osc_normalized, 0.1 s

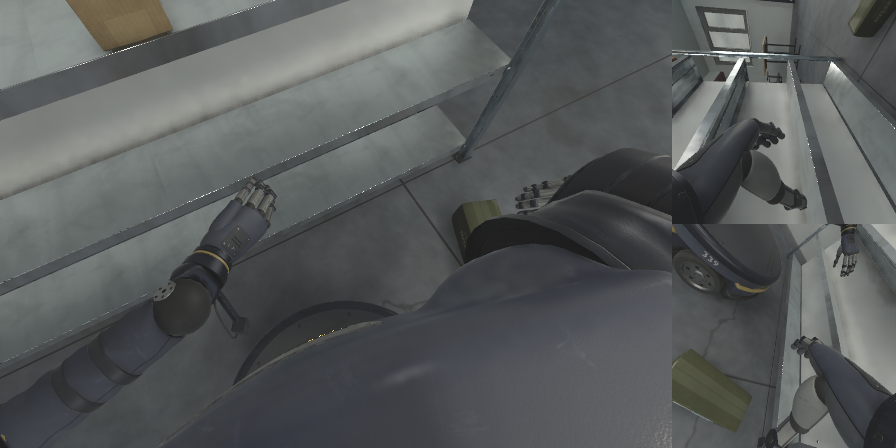R 172 -613 406, 32 -13 -94, 36 93 0, 96, tips 15 -33 110, 21 126 110, 4 126 112, -13 127 108, -29 120 90. L 420 -6 518, 78 -8 -62, -9 97 -23, 88, tips 15 4 125, 21 -98 125, 4 -98 125, -12 -99 122, -28 -98 106. Head -28 66. Camera 102 -28 1070, 36 -19 -91, -47 -88 0

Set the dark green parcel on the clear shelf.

[0.000, -0.001, -0.053, 0.000, 0.000, 0.000, -1.00, 0.000, 0.000, 0.000, 0.000, 0.000, 0.000, 0.000, 0.000, 0.000, 0.000, 0.000, 0.000, 0.000, 0.000, 0.000, 0.001, 0.000, -0.054, 0.000, 0.000, 0.000, -0.83, 0.000, 0.000, 0.000, 0.000, 0.000, 0.000, 0.000, 0.000, 0.000, 0.000, 0.000, 0.000, 0.000, 0.000, 0.000, 0.000, 0.000]
